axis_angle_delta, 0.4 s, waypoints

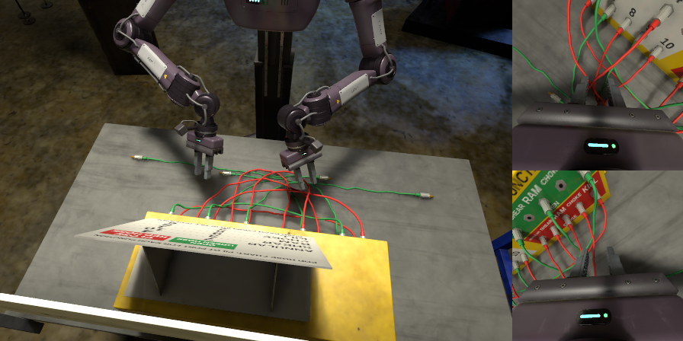R 531 -149 140, 61 -4 -79, -42 -86 -28, 31. L 517 171 135, 43 33 -84, 61 -79 0, 31. Base. Camera 1022 102 956, -54 -9 -84, -15 99 -1

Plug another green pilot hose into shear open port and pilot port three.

right position: -6.8 -13.6 -3.6; rotation: -0.37 0.44 -0.82 27.4
left position: -6.5 0.4 -3.7; rotation: -0.06 0.07 1.00 21.4
base: 0.0 0.0 0.0
